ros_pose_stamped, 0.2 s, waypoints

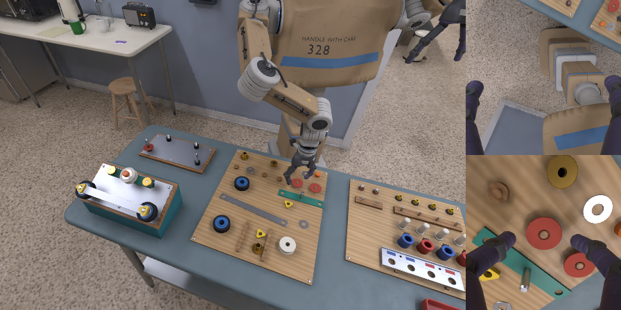R 348 -137 920, 0 0 -100, -25 97 0, 58, tips 0 -38 146, 0 37 146. L 282 202 1340, 0 0 -100, 0 -100 0, 126, tips 0 75 146, 0 -74 147. Base. Camera 915 -449 1653, -70 8 -71, 11 99 0
right_pose: {position: {x: 0.3476, y: -0.1369, z: 0.9200}, orientation: {x: -0.128, y: 0.992, z: -0.002, w: 0.000}}
right_gripper: {position: 0.0584}
right_thumb: {thumb_x: 0.0000, thumb_y: -0.0378, thumb_z: 0.1459}
right_index: {index_x: 0.0000, index_y: 0.0372, index_z: 0.1463}
left_pose: {position: {x: 0.2825, y: 0.2024, z: 1.3402}, orientation: {x: 1.000, y: 0.000, z: -0.001, w: 0.000}}
left_gripper: {position: 0.1261}
left_thumb: {thumb_x: 0.0000, thumb_y: 0.0746, thumb_z: 0.1460}
left_index: {index_x: 0.0000, index_y: -0.0740, index_z: 0.1466}
base: {forward: 0.0000, left: 0.0000, turn_left: 0.000}

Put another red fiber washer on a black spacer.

right_pose: {position: {x: 0.3478, y: -0.1364, z: 0.9106}, orientation: {x: -0.128, y: 0.992, z: -0.001, w: 0.001}}
right_gripper: {position: 0.0583}
right_thumb: {thumb_x: 0.0000, thumb_y: -0.0377, thumb_z: 0.1459}
right_index: {index_x: 0.0000, index_y: 0.0371, index_z: 0.1464}
left_pose: {position: {x: 0.2826, y: 0.2023, z: 1.3405}, orientation: {x: 1.000, y: 0.001, z: -0.001, w: 0.000}}
